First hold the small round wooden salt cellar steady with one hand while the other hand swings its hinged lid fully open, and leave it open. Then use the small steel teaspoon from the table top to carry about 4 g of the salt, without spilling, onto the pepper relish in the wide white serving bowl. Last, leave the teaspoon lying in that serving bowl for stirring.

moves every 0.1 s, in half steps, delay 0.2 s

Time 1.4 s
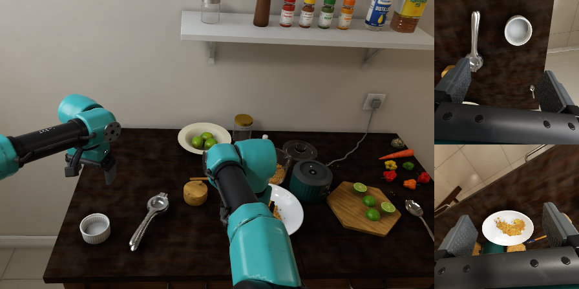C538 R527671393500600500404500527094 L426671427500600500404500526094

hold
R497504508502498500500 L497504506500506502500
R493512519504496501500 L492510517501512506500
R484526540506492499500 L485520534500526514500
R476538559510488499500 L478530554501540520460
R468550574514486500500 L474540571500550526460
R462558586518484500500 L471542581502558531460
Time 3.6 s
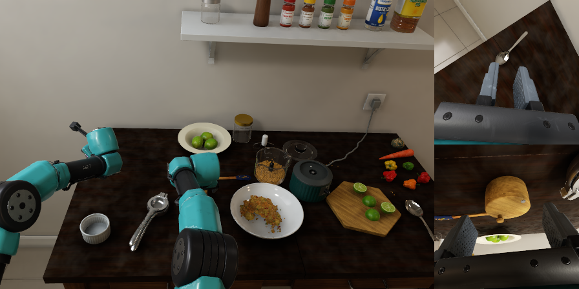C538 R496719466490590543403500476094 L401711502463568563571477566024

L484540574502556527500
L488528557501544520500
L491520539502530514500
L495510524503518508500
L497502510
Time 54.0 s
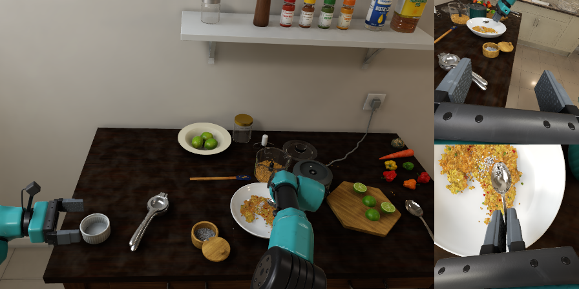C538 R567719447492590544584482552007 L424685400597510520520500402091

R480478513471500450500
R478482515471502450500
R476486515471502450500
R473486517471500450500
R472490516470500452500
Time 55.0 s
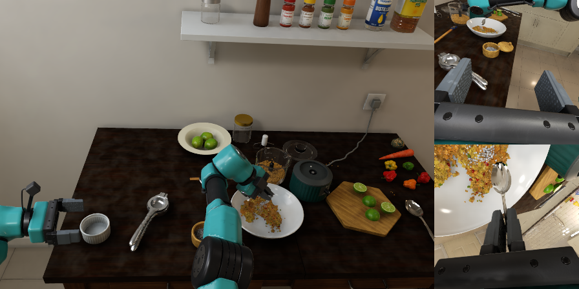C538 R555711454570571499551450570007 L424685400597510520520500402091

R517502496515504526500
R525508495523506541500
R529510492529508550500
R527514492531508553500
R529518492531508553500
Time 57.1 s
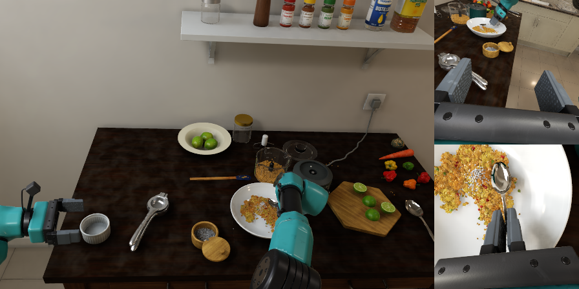C538 R569727452480586547592500538007 L424685400597510520520500402091

R500510500
R500512500
R500512500
R500514500
R500512500
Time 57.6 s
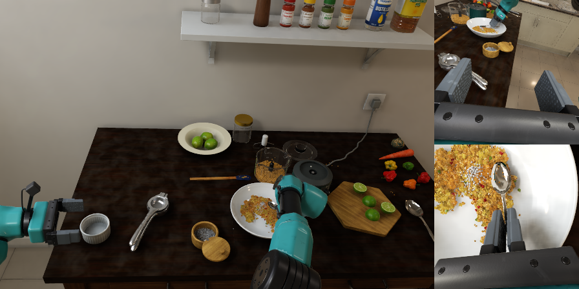C538 R569730452480586547592500538007 L424685400597510520520500402091

R500514502
R500500500500500500517
hold
hold
hold
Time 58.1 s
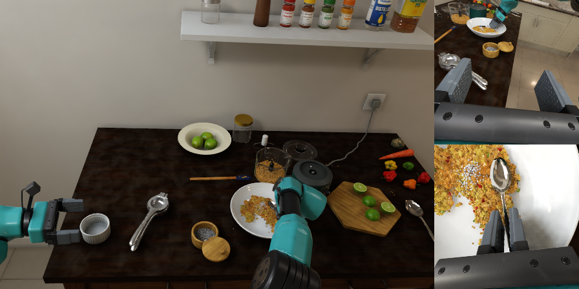C538 R569732452480586548592500538016 L424685400597510520520500402091

hold
hold
R500488500
R500476500
R499462496
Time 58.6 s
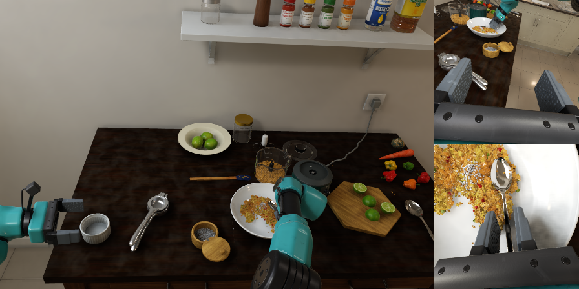C538 R569732452480586547592500538024 L424685400597510520520500402091

R495448491
R491434477
R487426462
R483418449
R478422442
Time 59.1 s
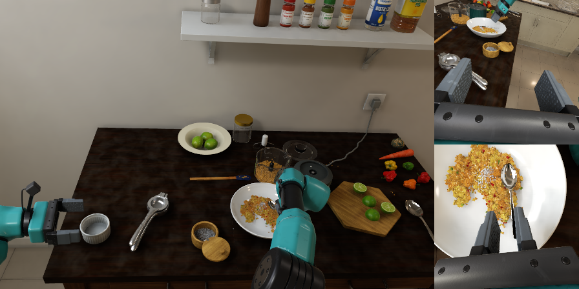C538 R568718448480586548592500538024 L424685400597510520520500402091

R475430432
R474444428
R476460440
R480472455
R489488476
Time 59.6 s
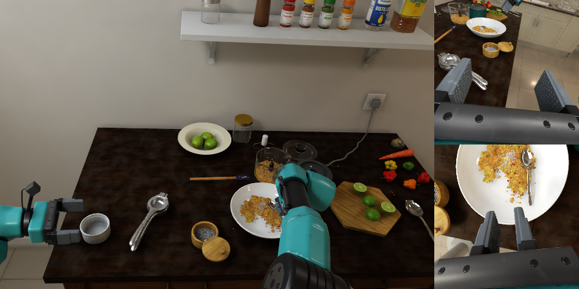C538 R561700431481586548592499538024 L424685400597510520520500402091

R497496492
R500502500
hold
hold
hold
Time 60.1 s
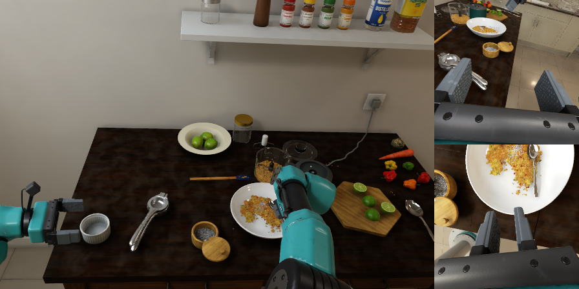C538 R559697426480586548592500538024 L424685400597510520520500402091

hold
hold
hold
hold
hold
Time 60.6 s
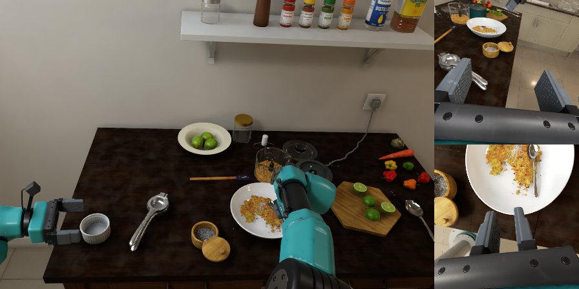C538 R559697426480586548592500538024 L424685400597510520520500402091

hold
hold
hold
hold
hold
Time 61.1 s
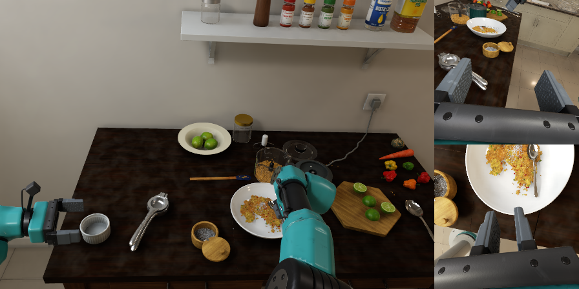C538 R559697426480586548592500538024 L424685400597510520520500402091

done
